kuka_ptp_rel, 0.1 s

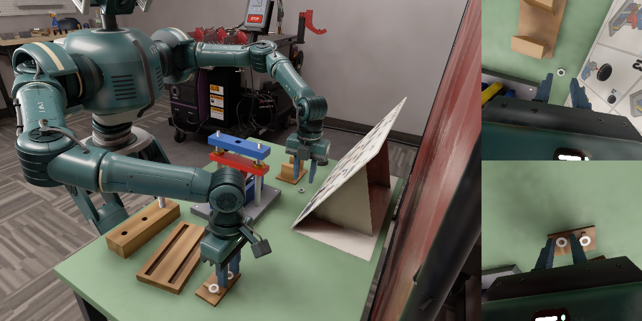R joints 80 31 -91 63 -95 80 -147, 583 -228 22, 0 0 -100, -1 -100 0, 30. L joints 94 21 -113 62 -76 73 -46, 585 156 55, 0 0 -100, 100 9 0, 34. Torso joints 354. Base. Camera 827 -572 522, -47 74 -49, 84 54 1

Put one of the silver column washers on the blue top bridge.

R: GRIP(24.6)
